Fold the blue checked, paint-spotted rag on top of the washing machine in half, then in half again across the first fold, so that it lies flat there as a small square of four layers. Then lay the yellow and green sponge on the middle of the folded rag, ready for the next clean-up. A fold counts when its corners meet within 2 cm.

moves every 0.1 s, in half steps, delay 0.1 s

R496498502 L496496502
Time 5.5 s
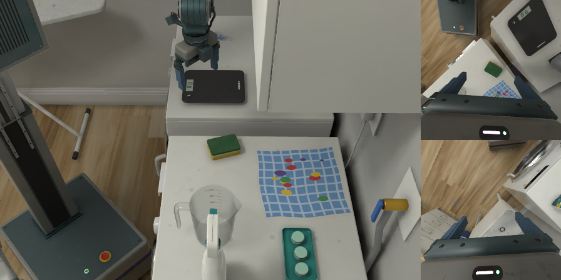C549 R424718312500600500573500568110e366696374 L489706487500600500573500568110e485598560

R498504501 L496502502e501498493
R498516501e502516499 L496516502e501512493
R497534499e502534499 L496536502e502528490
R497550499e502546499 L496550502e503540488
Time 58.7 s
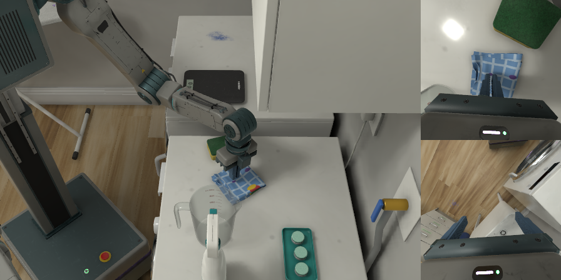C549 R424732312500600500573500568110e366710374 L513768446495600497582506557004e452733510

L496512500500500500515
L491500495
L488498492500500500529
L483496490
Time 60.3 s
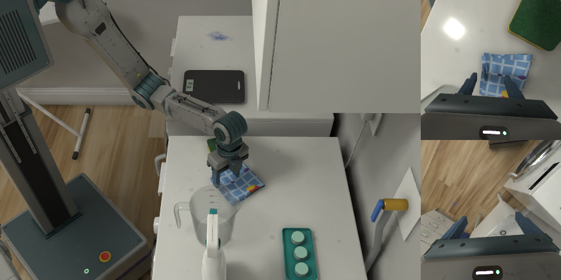C549 R424732312500600500573500568110e366710374 L507765443496600495580506560062e448735508

L495468570484430478500
L497474575484426478500
L497474575487424484510
L497474575496424500500
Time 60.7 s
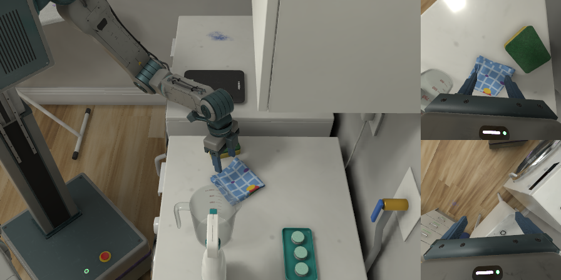C549 R424732313500600500573500568110e366710374 L507758454512599488551504586062e447735527

L495476574502424514518
L495476574507424525500
L494476572507426527521
L495480561508438525500
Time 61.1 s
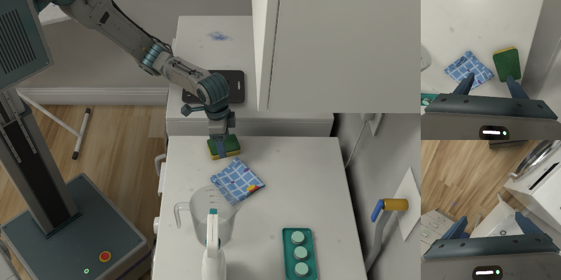C549 R424732312500600500573500568110e366710374 L506755467512599494507505600080e451729542

L494484548506452519500
L495488528505472511500
hold
hold
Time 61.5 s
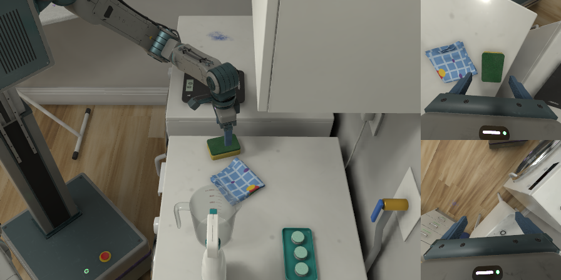C549 R424732313500600500573500568110e366710374 L506752476501600500475500597084e457723549

hold
hold
L498516501498500501496
L496536502498500501493
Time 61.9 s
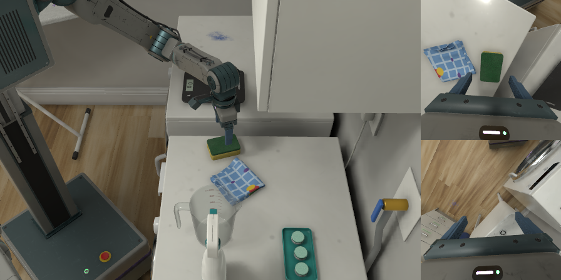C549 R424732312500600500573500568110e366710374 L506752476500600501473500596084e457722549

L496554502
L496562500
L496562502
L496556500
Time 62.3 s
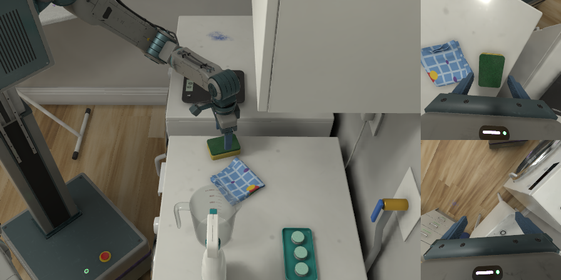C549 R424732313500600500573500568110e366710374 L506760477500600500473500596077e454725548

L496548502
L496538502499500498475
L498522501
L498508501
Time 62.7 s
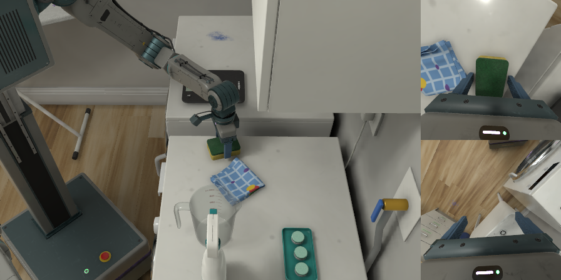C549 R424732312500600500573500568110e366710374 L506770477500600500473500596077e449728547

hold
hold
hold
L498494501
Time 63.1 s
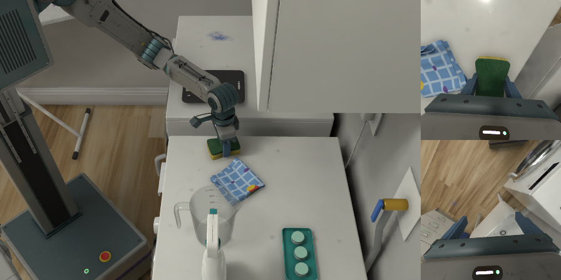C549 R424732312500600500573500568110e366710374 L506771477500600499473501596054e449729547

L498474501500500500497
L500450496
L511430480500496500500
L525424461500490500500
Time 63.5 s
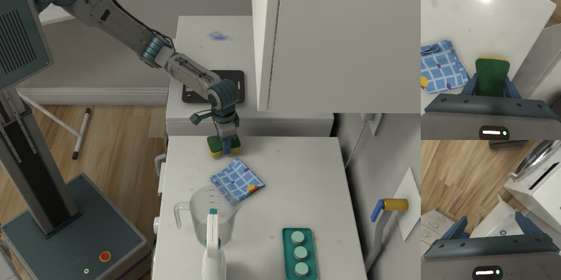C549 R424732312500600500573500568110e366710374 L506768477500600499473501596053e450728547

L542444434500484500500
L553468414502478499500
L550486398501472502500
L537490393500468500500
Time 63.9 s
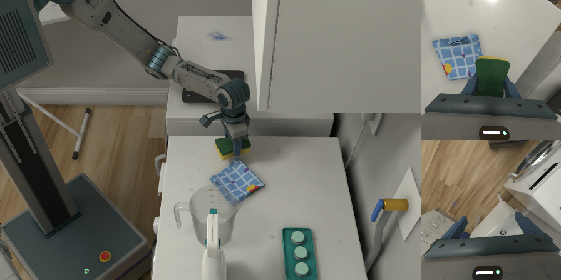C549 R424732313500600500573500568110e366710374 L514758465500600500463500593053e456729533

L513496399500466500500
L493502412501466497500
L483516440501476497500
L487528469
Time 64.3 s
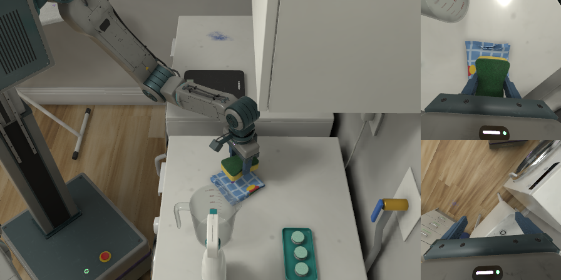C549 R424732312500600500573500568110e366710374 L517758447500600500445500584053e456731511

L493524490
hold
L500502500
hold
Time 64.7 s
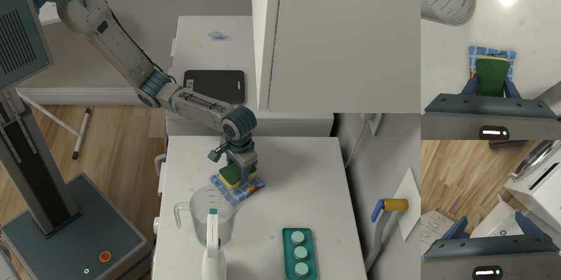C549 R424732312500600500573500568110e366710374 L515762445500600500443500582053e453732506

hold
L498512501
L498526501
L496536502
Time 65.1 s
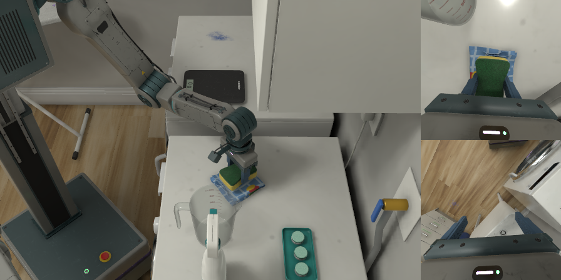C549 R424732312500600500573500568110e366710374 L516764445500600500443500582053e453732506

L498534501
L496522502
hold
hold
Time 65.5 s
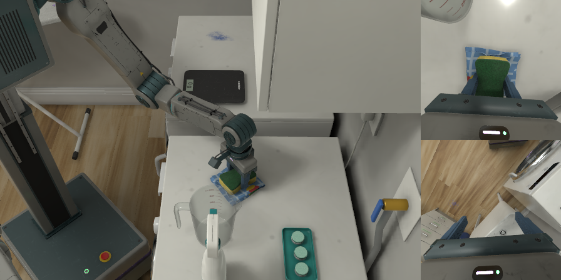C549 R424732312500600500573500568110e366710374 L516769445500600500443500582053e451733506

hold
hold
L498498501500500500527
hold
hold
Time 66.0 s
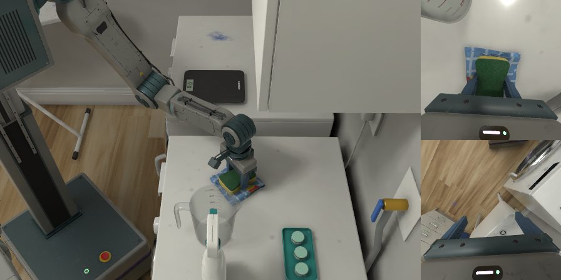C549 R424732312500600500573500568110e366710374 L515769445500600500443500582053e451733506

hold
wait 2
L498492501
L498474501497500499500
L498452501496500495500
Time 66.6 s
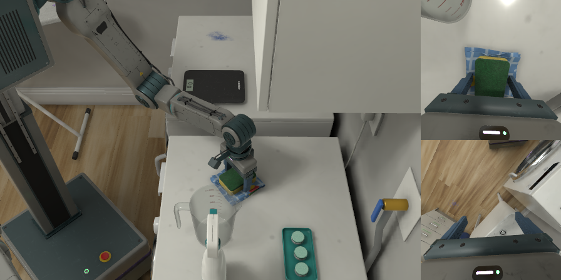C549 R424732312500600500573500568110e366710374 L515769445500600500443500582080e451733506

L490428507493500488500
L479412511490500482500
L466404521486500478500
L455406526485500474500
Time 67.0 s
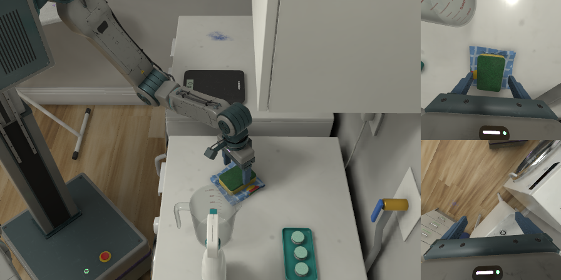C549 R424732312500600500573500568110e366710374 L514759445506600496443507582080e452733510

L450410530484500472500
L449416528485500474500
L458430524486500478500
L468448518491500484500
